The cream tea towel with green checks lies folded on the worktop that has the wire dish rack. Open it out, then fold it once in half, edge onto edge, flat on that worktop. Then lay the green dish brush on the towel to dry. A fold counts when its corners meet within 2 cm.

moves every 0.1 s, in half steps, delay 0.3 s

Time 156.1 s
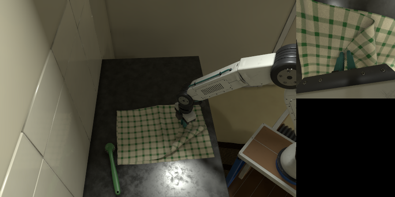C551 R535775431501600497549497413009

R502500497500500500497
R503500499500500500495
R502500501500500500497
R500500500500500500509
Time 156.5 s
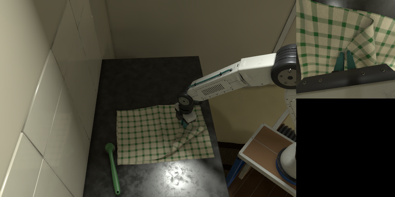C551 R535775430501600497549497413009

hold
hold
hold
hold
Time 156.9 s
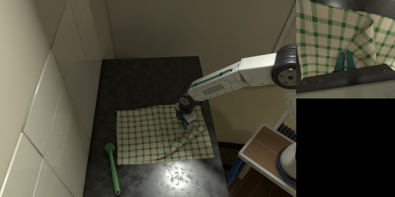C551 R536775430501600497549497413008

R500500500500500500497
hold
R500500500500500500497
hold
R500500500500500500497
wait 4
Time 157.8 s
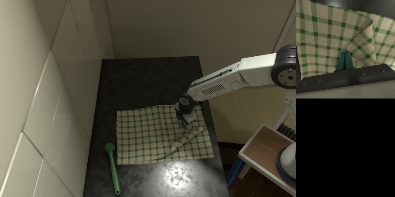C551 R536775430502600497549497413002

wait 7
R502494501502500501500
R503488499503500502500
R503480499503500502500
R501474498505500503500
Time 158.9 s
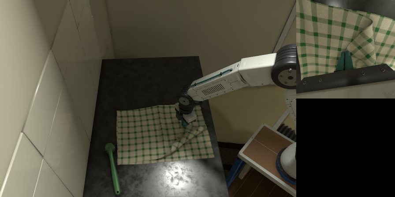C551 R536774430501600498549498413002

R503470495507500504500
R505468491509498505500
R510466487509498505500
R512466484507500504500
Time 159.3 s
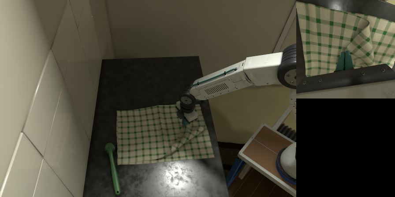C551 R536769430499600502549502413002

R515468483507500504500
R517470480509498505500
R518470478509498505500
R517472475507498504500
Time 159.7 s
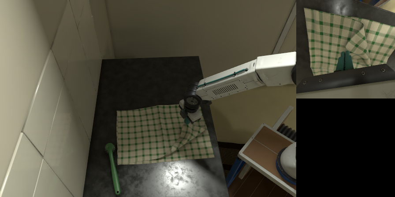C551 R539762426495600508549509414002

R517476475507498504500
R517480475507498504500
R518484474507498504500
R517484471507498504500
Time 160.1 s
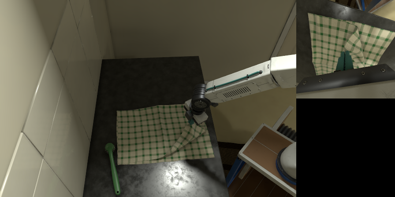C551 R542756421491599514550516415002

R520488470507498504500
R523490469507498504500
R523492469507498504500
R523494469507498504500
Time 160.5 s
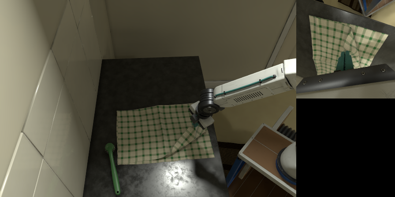C551 R547752415488597519551522417002

R522498471507498504500
R520502470507498504500
R519508467507498504500
R521510468507498504500
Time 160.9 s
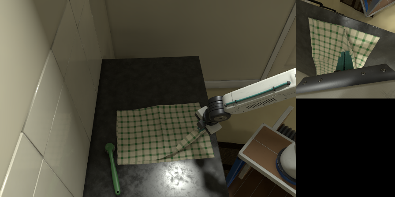C551 R552751408484596524551529419002

R519514472507496504500
R518514474508496507500
R519516472508498507500
R519520472507498504500
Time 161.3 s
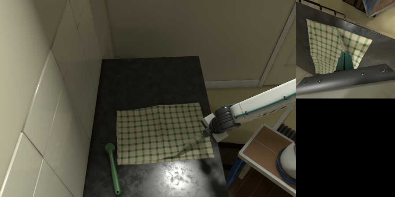C551 R556753401481594529552535422002

R519526476507498504500
R518528481506498506500
R516530481506498506500
R513532482505500503500
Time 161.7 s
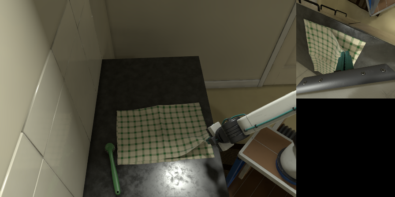C551 R560758395476591534552542425002

R509532485505500503500
R506532490
R504530493
R503526495
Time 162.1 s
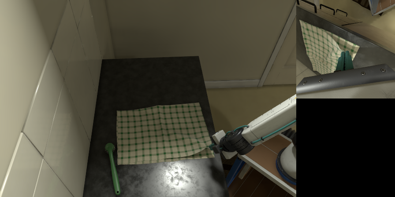C551 R563765392473589538551547427002

R499520497
R498514499
hold
hold
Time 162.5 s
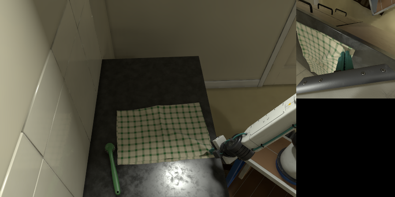C551 R563771390473588538551547428002

hold
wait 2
R503502499499498497500
R504502498496496495500
R504502498491494492500
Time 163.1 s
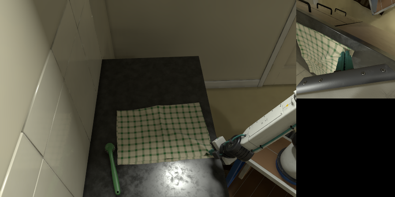C551 R563772390473588538551547428002

R503502495487494490500
R503504495485492486500
R504504493482490483500
R502504492481490484500
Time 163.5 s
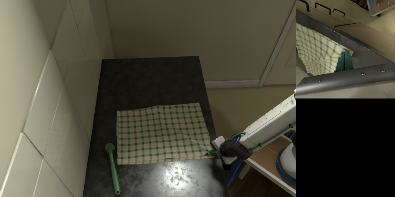C551 R564772390476591533555541427002

R503504490481490484500
R504504493481490482500
R504504493481490482500
R502502492483490485500
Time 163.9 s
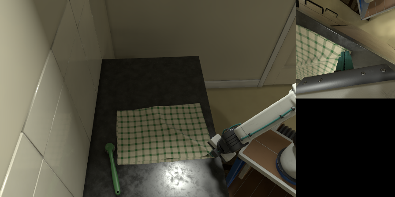C551 R565773388485597519564524427002

R501500494486492489500
R502500497489494491500
R502502497492496493500
hold
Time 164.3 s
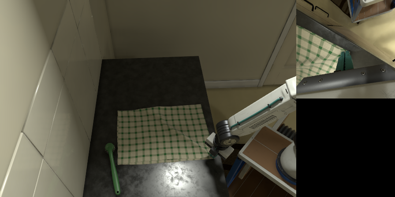C551 R565773387496600505571507430002

hold
hold
R502500501500500500515
R502500501500500500513
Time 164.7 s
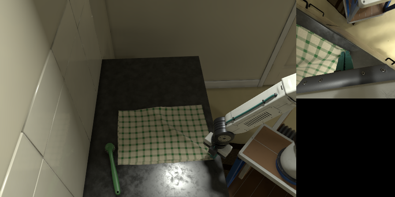C551 R565774386500600500573501431002

hold
hold
hold
hold
hold
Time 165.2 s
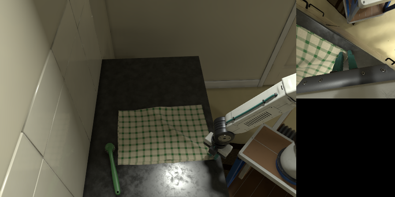C551 R566774386500600500573501431015

hold
R501498498
R500496496
R503494495
R507490492
R510486492
R511484490501500498500
R510484492504502500500
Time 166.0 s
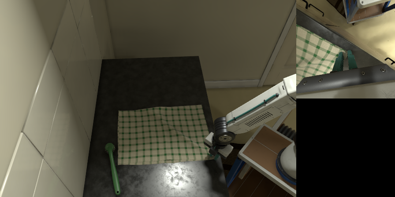C551 R566772385500600500573501431015

R506486494514506508500
R505486496521508512500
R505486496522510513500
R502486497524510514500
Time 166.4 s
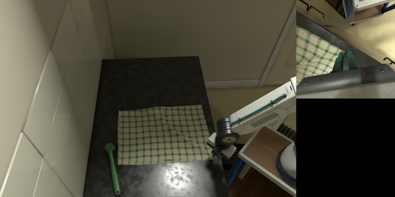C551 R568769383497600506571506430015

R501486498524510514500
R502486501524510514500
R498486503524510514500
R496486502520508510500
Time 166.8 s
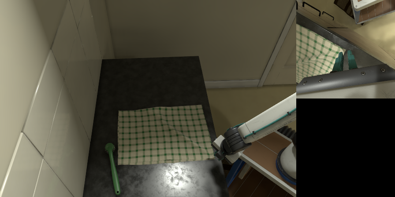C551 R569766383488596524564526428015

R495486501508506502500
R492486502498504496500
R492482502494504494500
R491478504494504494500
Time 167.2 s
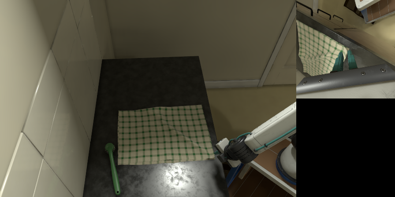C551 R568763383484591537558540429015

R488476504494504494500
R488478504494504494500
R490482506494504494500
R491484504496504495500
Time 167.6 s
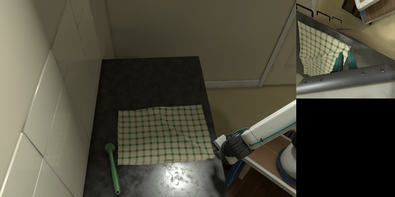C551 R566758384489594534557534425015

R493488503498502496500
R495492504
R496496502
hold
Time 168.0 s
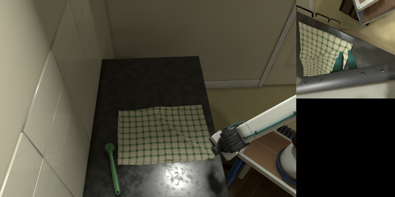C551 R564755385493595531557529423015

hold
R494500506497498498500
R486498515494494499500
R478494529489490498500
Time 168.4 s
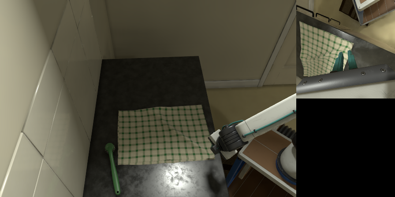C551 R563754385493595530557529423015

R472492539488486497500
R462492547484482495500
R457492553480478495500
R455494557480478495500
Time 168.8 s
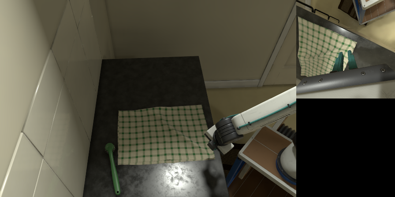C551 R559753391493597523563522425015

R456496555481478496500
R456496555481478496500
R455494557480478495500
R453496556480478495500
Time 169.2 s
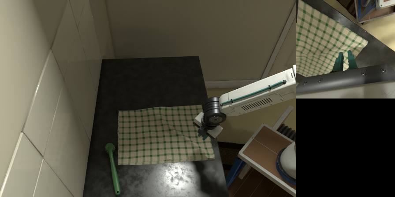C551 R549752403495600507575508434015

R454498554481478496500
R456498555482478499500
R457496556486478501500
R458500554487480502500
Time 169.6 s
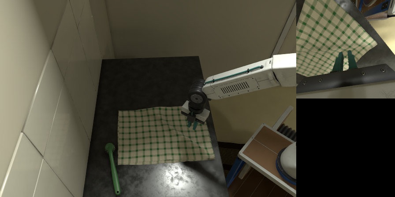C551 R539751415499600490585496448015

R457506553488480504500
R455512557489480507500
R455514557489480507500
R456516558490480506500
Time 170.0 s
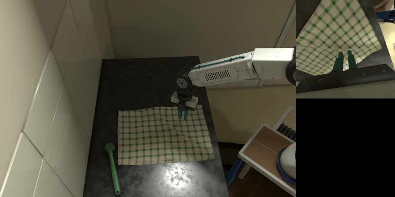C551 R529751428500598479593492463015

R459518557490482506500
R459520557489482507500
R457520556489480507500
R456522558490480506500
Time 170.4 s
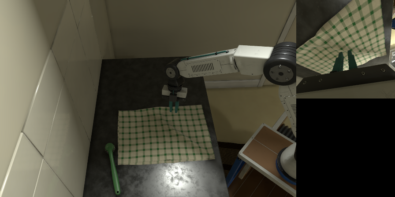C551 R519755440499596471597494478015

R458524559490482506500
R460522551490484506500
R467518541492486505500
R475514530493490503500
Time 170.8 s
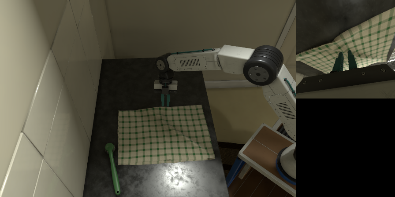C551 R510760453500593463600497493015

R484510519496494502500
R492506509
hold
hold
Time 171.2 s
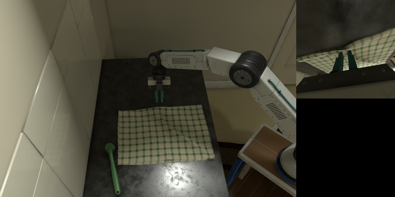C551 R504763461501591458600500502015

hold
R504502498502500501500
R505504496504500500500
R508506495510500499500
R511510493516500500500
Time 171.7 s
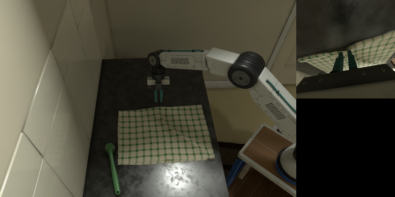C551 R504763461501591459600500502015

R516510489520498502500
R517512487521498501500
R516510489519500500500
R513508489516500500500
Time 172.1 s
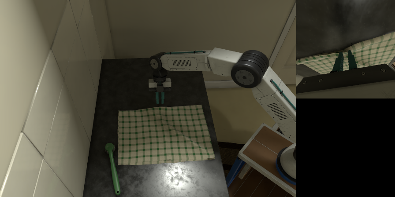C551 R507765459500595468600500502015

R511506493513500501500
R509504496509500501500
R504502498
R501500498
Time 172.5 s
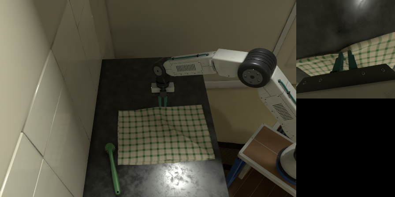C551 R510767457500598481600500503015

hold
hold
hold
R500504500
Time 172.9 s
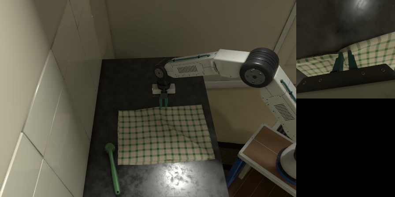C551 R510768456500598482600500503015

R499506502
R499508502501500498500
R499508502
R500508500
R500508500
R500508500
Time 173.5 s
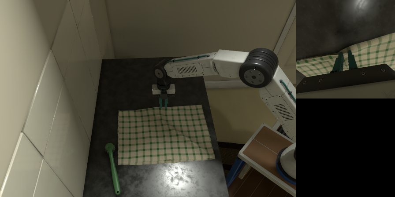C551 R510769457501598482600500503015

R500508500
R501508498
R501510498
R500508500
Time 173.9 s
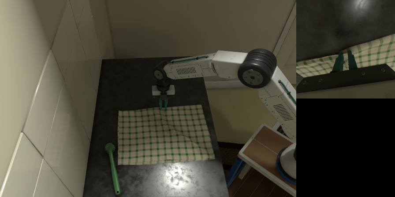C551 R510771457501598482600500503015

R499508502
R499508502
R502508501
R502506501
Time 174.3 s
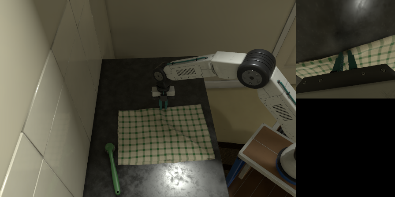C551 R510773457501598482600500503015

R499506502
hold
R500500500
hold
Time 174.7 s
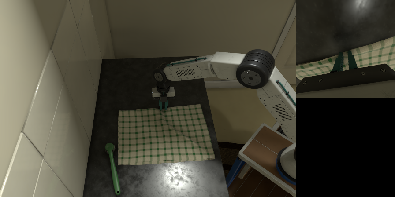C551 R510775457501598482600500503015

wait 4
R500496500502500501500
R500492500
R498484499504500500500
R497480498504500500500
R493476496504500500500
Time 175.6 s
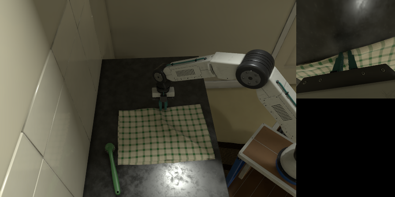C551 R510774457500599483600500503015

R489478496
R479478497502500501500
R474482501
R473490498
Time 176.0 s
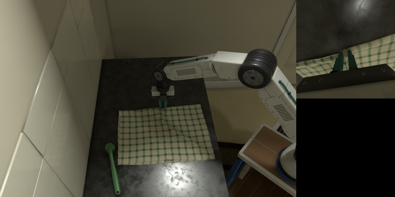C551 R508770456500599486600500502015

R474498496
R474500496
R477498496
R481502496
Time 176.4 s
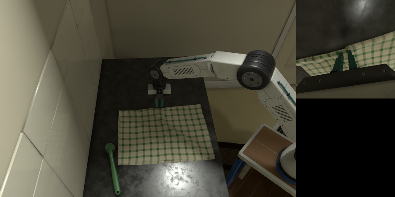C551 R503767456500599487600500502015

R487504499
hold
hold
hold
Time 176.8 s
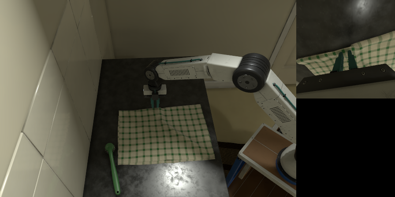C551 R498767455500599487600500503015

R497492493500500500533
R491484483502500501500
R484474472503498499500
R479466464503496499500
R473468456504496500500
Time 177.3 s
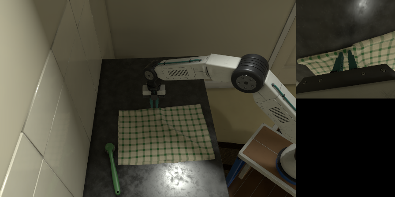C551 R497766454500599487600500503015

R468474448504496500500
R466484440504494500500
R469488439504494500500
R469490439
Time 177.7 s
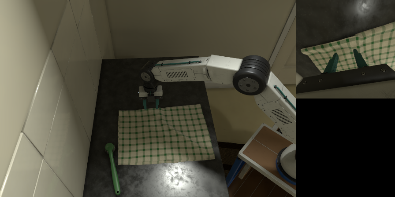C551 R491759444500600490600500506048

R467490438502496501500
R466492436503494502500
R465494433504494500500
R465496433503494499500
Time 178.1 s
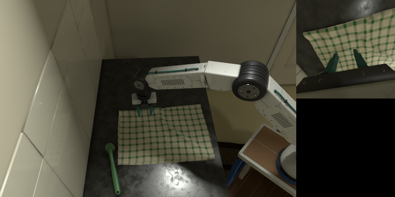C551 R485757432500600492600500509048

R464494435503496499500
R464494435503496502500
R464496432503494502500
R464496432504494500500
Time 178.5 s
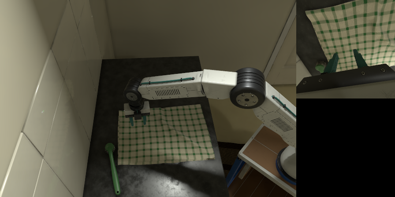C551 R477756418501600495599500513048

R464494432503496499500
R464496432502496501500
R464498432503494502500
R465506433
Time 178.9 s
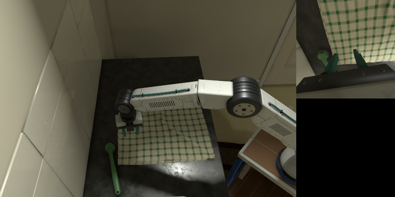C551 R469754403500600499599500517048

R469512435500496500500
R471518436500494500500
R472520434
R474522442500496500500
